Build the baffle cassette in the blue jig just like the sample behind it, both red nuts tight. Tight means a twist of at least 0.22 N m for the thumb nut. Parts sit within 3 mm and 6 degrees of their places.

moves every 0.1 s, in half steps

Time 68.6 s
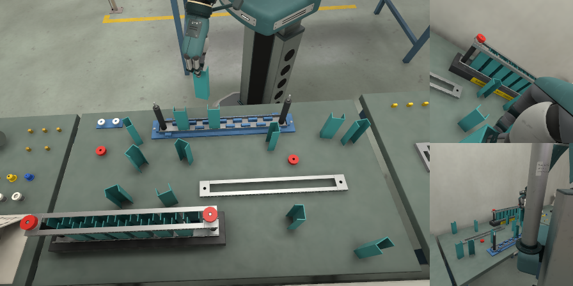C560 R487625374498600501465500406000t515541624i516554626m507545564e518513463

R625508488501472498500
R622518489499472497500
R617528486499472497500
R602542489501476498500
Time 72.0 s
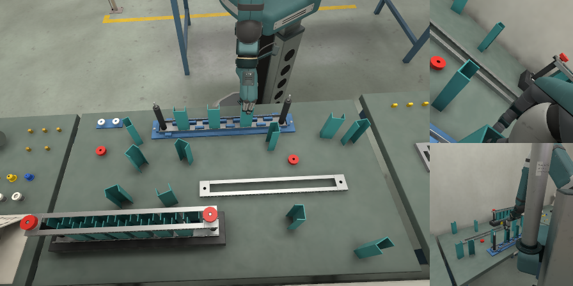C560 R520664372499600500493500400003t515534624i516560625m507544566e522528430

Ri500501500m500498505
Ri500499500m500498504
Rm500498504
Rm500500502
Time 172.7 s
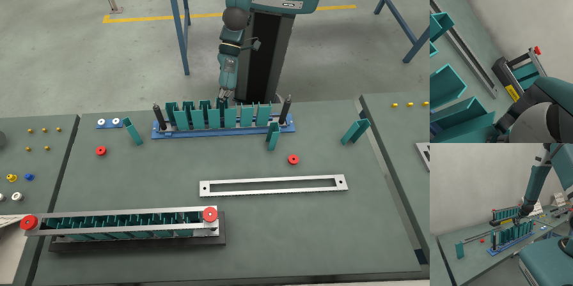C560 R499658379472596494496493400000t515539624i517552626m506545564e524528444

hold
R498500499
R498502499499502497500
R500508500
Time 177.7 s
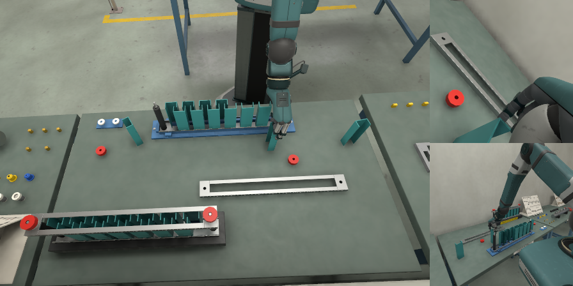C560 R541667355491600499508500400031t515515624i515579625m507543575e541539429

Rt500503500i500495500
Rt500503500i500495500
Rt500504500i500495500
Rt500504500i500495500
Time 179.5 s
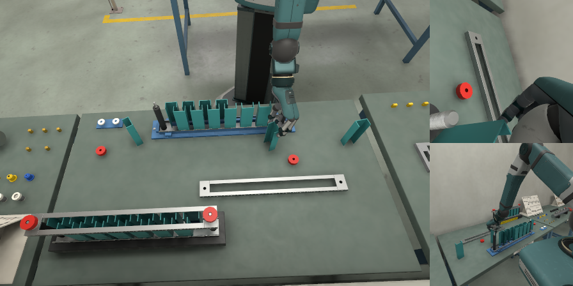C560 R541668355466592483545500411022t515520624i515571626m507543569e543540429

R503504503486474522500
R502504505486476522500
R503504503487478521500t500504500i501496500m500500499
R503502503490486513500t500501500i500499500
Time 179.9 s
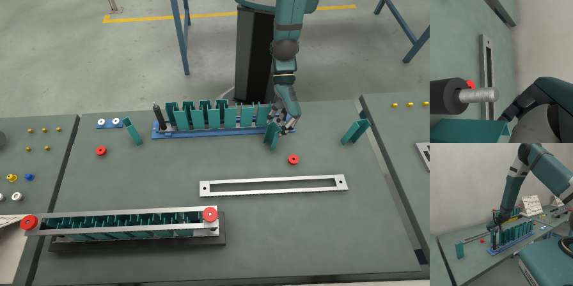C560 R541668355456584468560500420022t515520624i515571626m507543569e544541428

Rt500499500i500501500m500500501
Rt500497500i500503500m500500501
Rt500495500i500505500
Rt500490500i500511500m500500502
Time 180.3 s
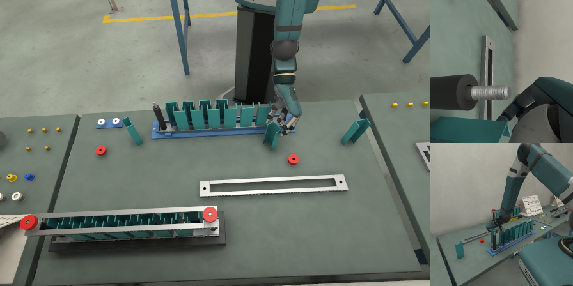C560 R542668355455582465562500421027t515517624i515574626m507543570e544541427

Rt500495500i500508499m500500503
Rm500500504
hold
hold
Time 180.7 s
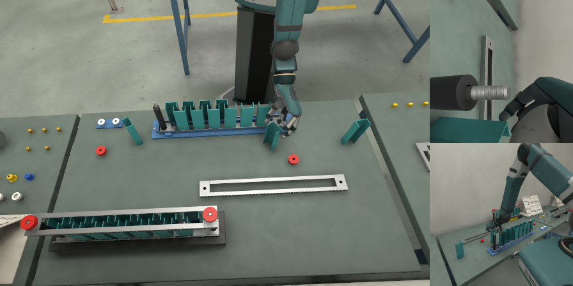C560 R542668355455582465562500421036t515512624i515582625m507543574e544541427

R498498499
R498488499
R500476500
R499472502
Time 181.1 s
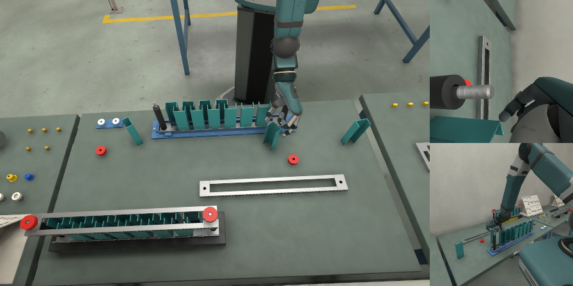C560 R541665355455582465562500421036t515512624i515582625m507543574e544539429

R499474502
R500484500
hold
hold
hold
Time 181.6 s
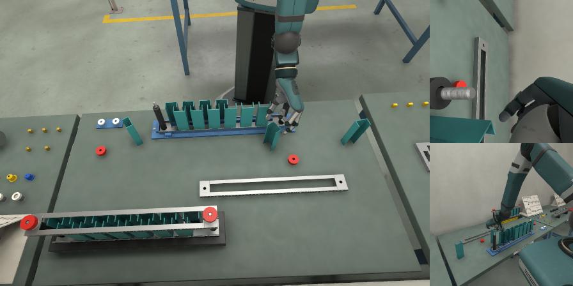C560 R542662355455582465562500421036t515512624i515582625m507543574e544537431

R499496497507510490500t501513500i501488500
R497494497515520480500
R497494497517526475500t500512500i500488500
R499494497515528474500t500510500i500489500
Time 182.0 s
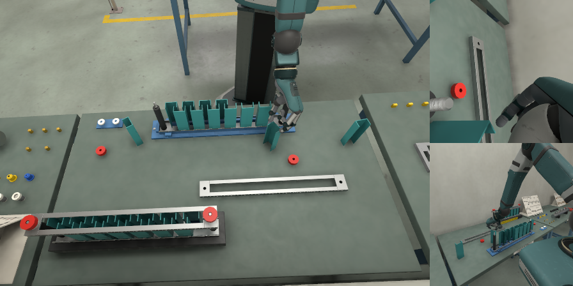C560 R541662355460588474554500416020t515522625i515572625m507543574e543536432

R499494497513528475500t500501500i500498500
R497494497510528476500t500503499i500497499m500500498
R496496498510530476500t500500499i500499500m499500501
R496496498508530475500t500504499i500496499m500500499
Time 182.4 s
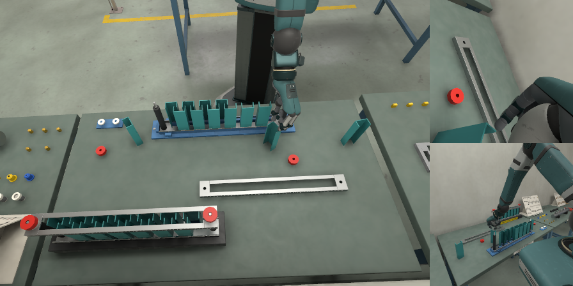C560 R542661355474596491533500406012t515528624i515566625m507543573e542535433

R496494498506530476500i500497500m500500498
R498494499506532476500t500502501i500498501m500500501
R498496499503532477500t500498501i500503501
R497496501501532477500t500502500i500498500m500500501
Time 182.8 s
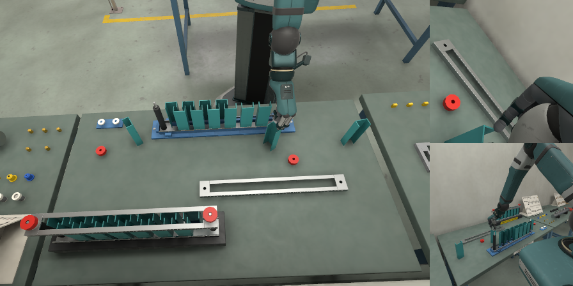C560 R542660355490599499511500401009t515529624i515564626m506543574e541534434

R496496500500532478500t500499500i500499500m500500501
R495496502500532478500t500504499i500495499m500500499
R497498503499532478500m500500497
R497498503497532477500
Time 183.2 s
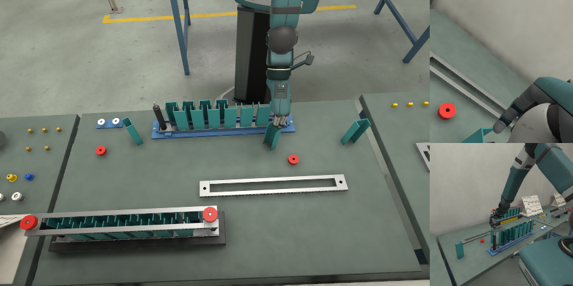C560 R542659355504600500491500400006t515531624i516561625m506543574e540534434

R497496503496532479500i500498500m500500497
R497496503494530478500i500499500m500500497
R498498504492530477500t500498501i500503501m500500502
R498498506492530477500m500499503
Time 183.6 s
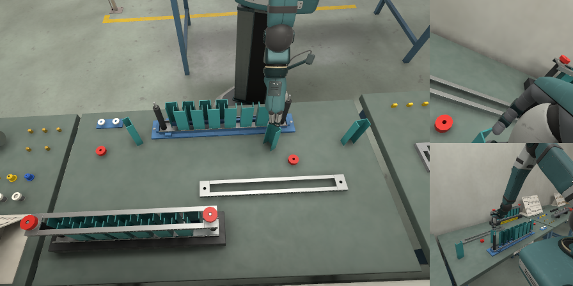C560 R542659356519598493469500405003t515533623i516559625m507543570e540533435

R498498506490528478500
R496498505489526480500m500500502
R497500503493516486500
hold
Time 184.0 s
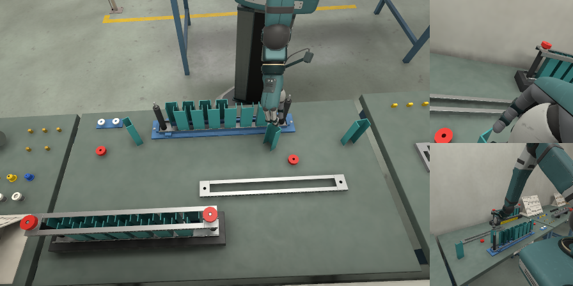C560 R542658356532593481450500413007t515531624i516562626m507543574e539533435

R500500500
R500500500500500500500
R500502500
R500518500
R499534502
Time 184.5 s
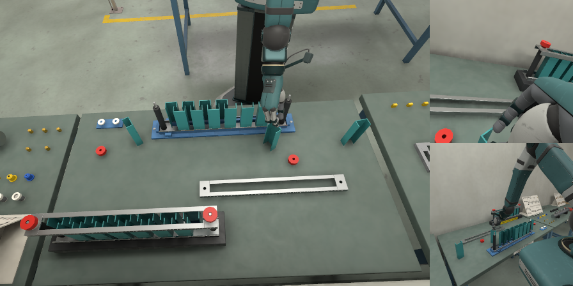C560 R542659356532593481450500413007t515531624i516562626m507543574e539534434

R499544502
R500540500
R500524500
R500508500
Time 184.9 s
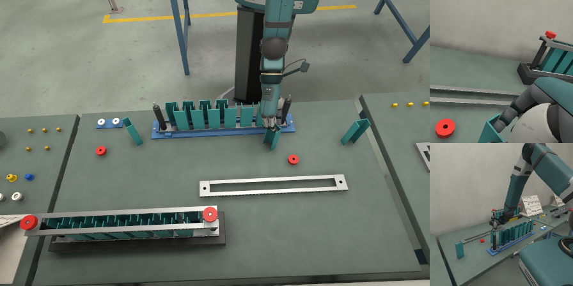C560 R542667356532593481450500413007t515531624i516562626m507543574e539539429

hold
Rt500505500i500495500
hold
Rt500505500i500494500
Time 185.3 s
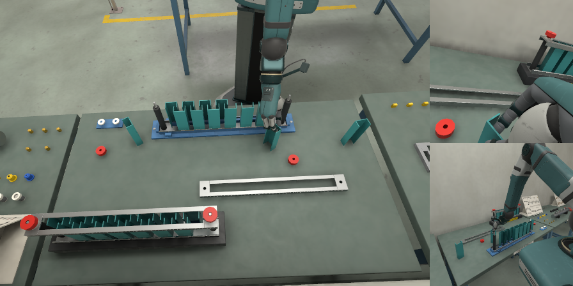C560 R542667356532593481450500413001t515534624i516558626m507543574e539539429

Rt500505500i501494500
Rt500504500i501494500
Rt500505500i501494500
Rt500502499i500497499
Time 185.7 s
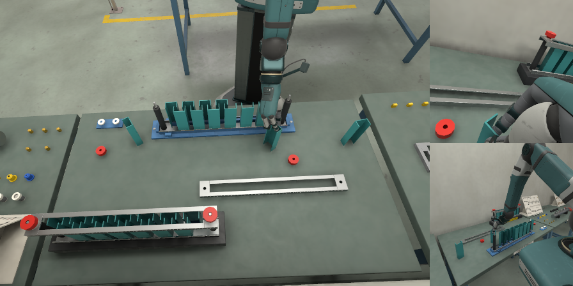C560 R542667356532593481450500413000t515538625i516554626m507543574e539539429

Rt500504498i501495498m500501498
Ri500497498m500500497
Rt501507498i501497499m500500497
Rt501507499m500500497
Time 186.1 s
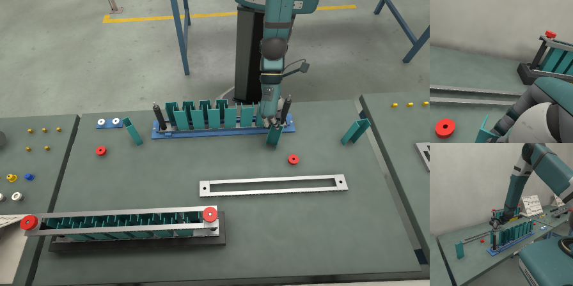C560 R542667356532593481450500413000t515537624i517550625m507543571e539539429

hold
hold
hold
Rt501505499i500498500m500500499
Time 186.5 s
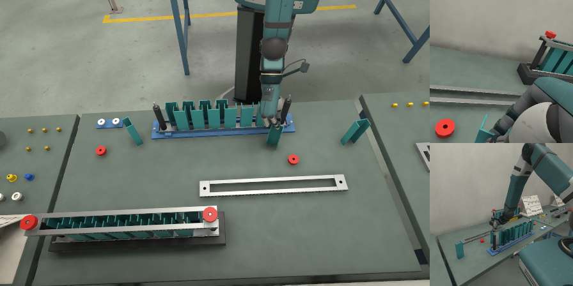C560 R542667356532593481450500413000t515537625i517550625m507544569e539539429

R500500500501498503500t500502500i500499500m500500499
R500500500502494505500t500499500i500501500m500500501
R501500498504488510500t500496500i500502501m500500501
R503500497505482515500t500494500i500504501
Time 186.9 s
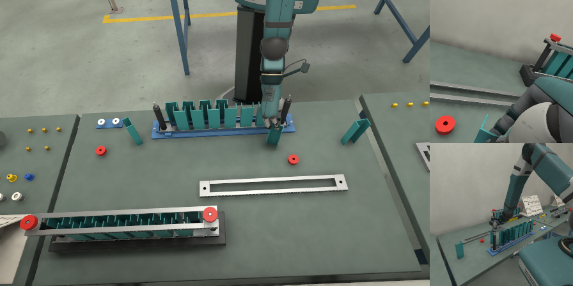C560 R542667356530594484454499411000t515535625i517551625m507544569e539539429

R503500497505476519500t500491499i498515501m500500502
R503498499505474519500t500494499i498512500m500500503
R503498499502476520500t500500499i498507499m500500504
R504498500500476520500t500504500i499501499
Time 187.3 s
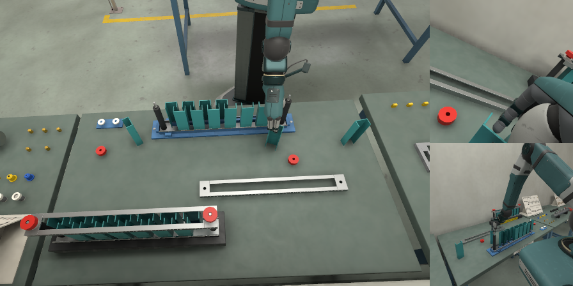C560 R542667356517598491472496404008t515530624i515562626m507544573e540539429

R504500500500474520500i500499500
R504498500500474520500
R504500500500476520500i500499500
R503500499499478517500
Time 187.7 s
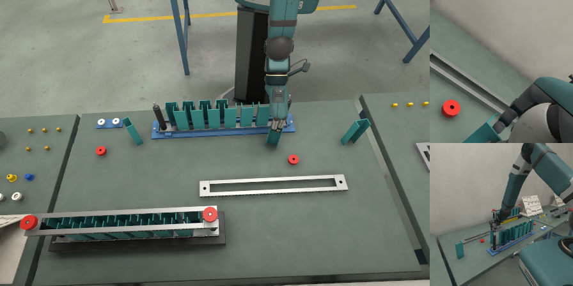C560 R542667356504600493490494401004t515533625i516561626m507544574e540539430

R502500501499486513500
hold
hold
R500500500500500500500t501506500i501494500
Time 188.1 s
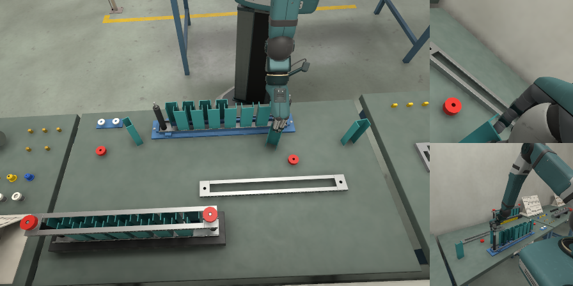C560 R542667356501600493495493400004t515533625i515561626m507544574e541538430

hold
Rt500506500i501494500
Rt500506500i501494500
Rt500506500
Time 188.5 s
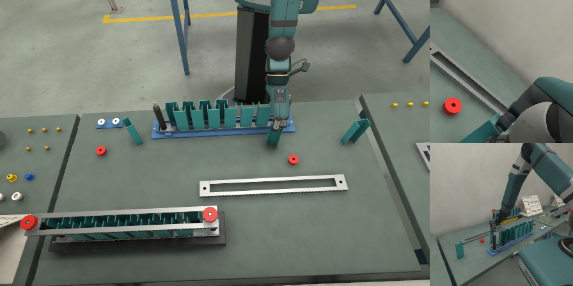C560 R542667356501600493495493400000t515539625i517555626m507544574e541538430

Rt500504498i500495498
Rm500500497
Rt501503498
Rm500500497
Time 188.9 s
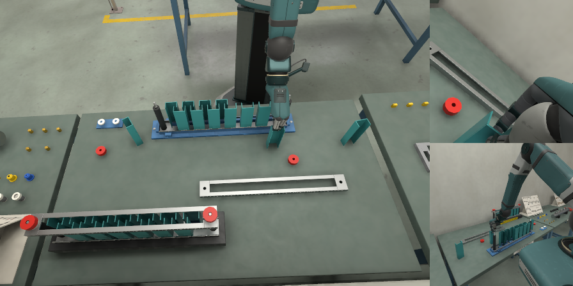C560 R542667356501600493495493400000t515539624i516553625m507544571e541539430

Rm500500497
R500496500
R500476500
R500450500
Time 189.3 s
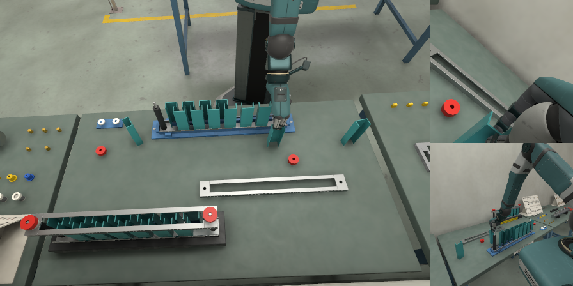C560 R542664356501600493495493400000t515539624i516553625m507544569e541537431

R500420500
R500402500
R500396500
R499400502
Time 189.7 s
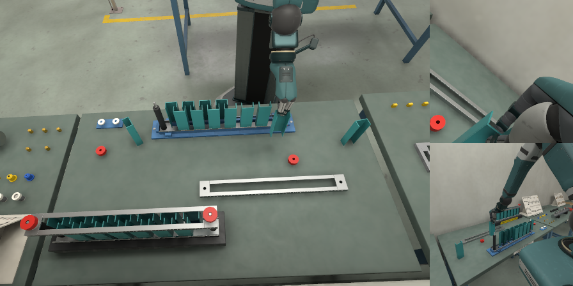C560 R542647356501600492495493400000t515539624i516553625m507544569e541527443

R500418500
R500440500
R501468498
hold
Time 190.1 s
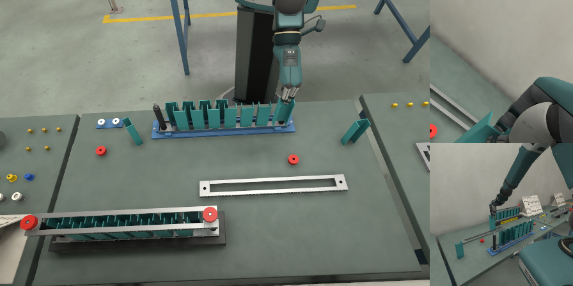C560 R542634356501600493495493400000t515539624i516553625m507544569e541521451

R500500500
hold
R499498502t502505498i501496498m500500499
R499480502t502506498i501494498m500500498
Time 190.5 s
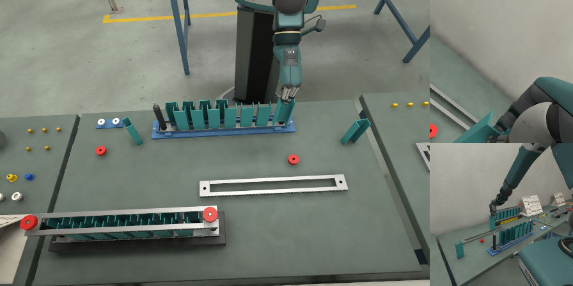C560 R542634356501600493495493400000t515540624i516553625m507544568e542521451

R500466504m500500497
R499468513t501506498m500500497
R499482528
R496492550m500501498
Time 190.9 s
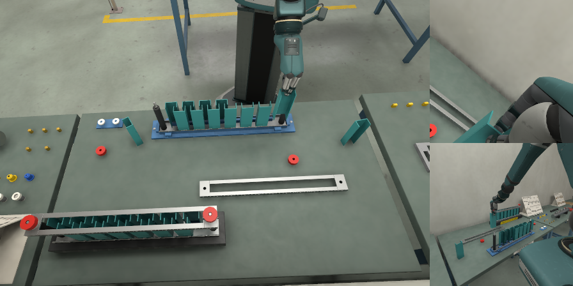C560 R542628360501600493495493400000t515540624i516553625m507544565e542519457

R496498570500502500500
R495498583
R495500585
R495502568
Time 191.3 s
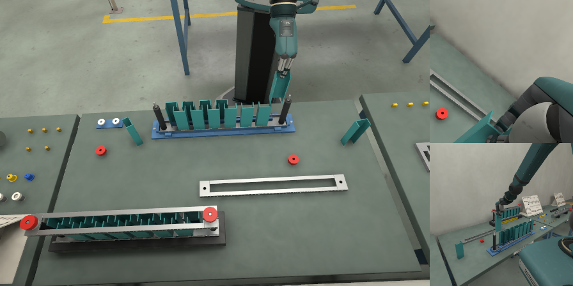C560 R541628377501600492494492400000t515540624i516553625m507545564e542514469

R498508547
R500524522503500499500
R499544508
R499568502
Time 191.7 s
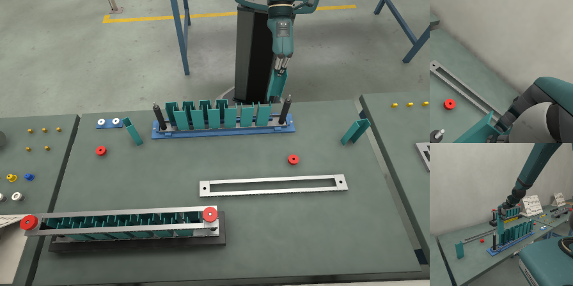C560 R541635381501600493494493400000t515540624i516553625m507545564e542514469

R500584500
R500590500500500500500
R500588500
R500572500
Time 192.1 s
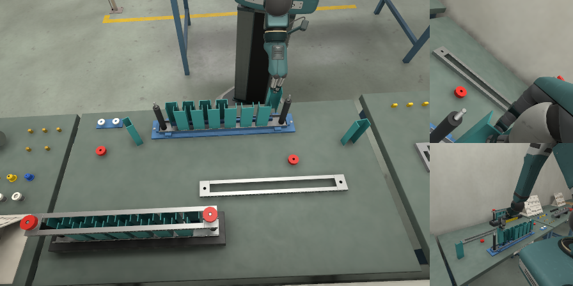C560 R541653381501600494494494400000t515540624i516553625m507545564e541521452

R500554500
R500530500
hold
hold
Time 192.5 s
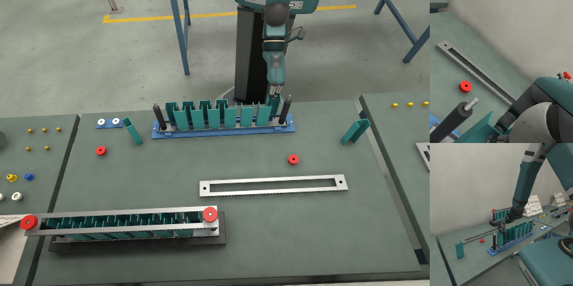C560 R541658381501600493494493400000t515540624i516553625m507545564e540525445

hold
R501500498499498502500
R500502496
R500508496499498502500
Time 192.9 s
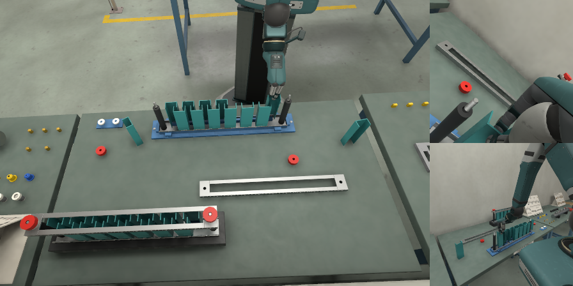C560 R541659380500600493495493400000t515540624i516553625m507545564e540526445

R500514500
R499518502
R500518504
R500516511
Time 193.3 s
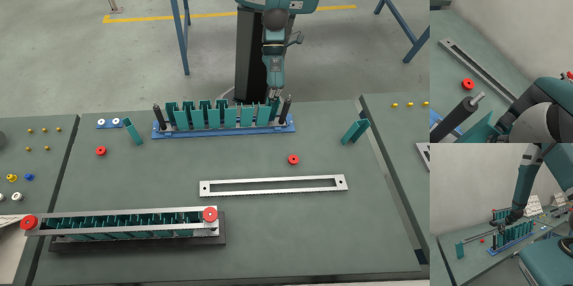C560 R541662381500600493495493400000t515540624i516553625m507545564e540528441

R499512513
R500508511
hold
hold
hold
